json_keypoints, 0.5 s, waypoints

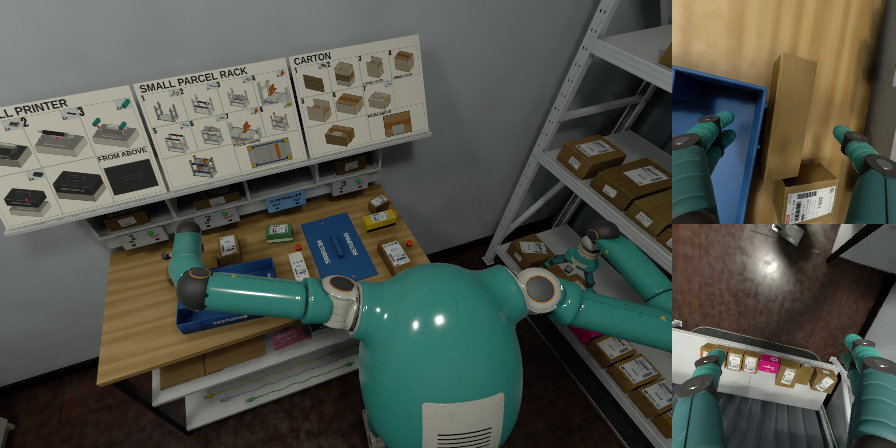R 199 -520 71, 0 0 -100, 87 50 0, 126, tips 0 -75 146, 12 74 147, -12 74 147. L 417 716 86, 22 31 -92, 92 25 30, 109, tips 0 64 145, 12 -62 147, -12 -63 146. Base. Camera -365 265 1084, 67 -5 -74, -11 -99 -3
{"right": {"points": [198.9, -519.4, 191.0, 135.5, -556.1, 71.1, 262.1, -483.1, 70.9], "thumb": [0.0, -74.9, 145.6], "index": [11.5, 73.7, 146.7], "middle": [-11.5, 73.7, 146.7]}, "left": {"points": [390.2, 678.6, 197.0, 475.9, 732.3, 105.6, 357.2, 699.7, 66.5], "thumb": [0.0, 64.0, 145.2], "index": [11.5, -62.0, 146.9], "middle": [-11.5, -62.5, 146.5]}, "base": [0.0, 0.0, 0.000]}

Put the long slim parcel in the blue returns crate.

{"right": {"points": [198.9, -519.4, 190.9, 135.5, -556.1, 71.0, 262.1, -483.1, 70.8], "index": [11.5, 73.6, 146.8], "middle": [-11.5, 73.6, 146.8]}, "left": {"points": [420.8, 679.0, 212.4, 500.2, 732.0, 115.0, 375.1, 711.7, 88.1], "thumb": [0.0, 64.5, 145.3], "index": [11.5, -62.4, 146.8], "middle": [-11.5, -62.9, 147.0]}}
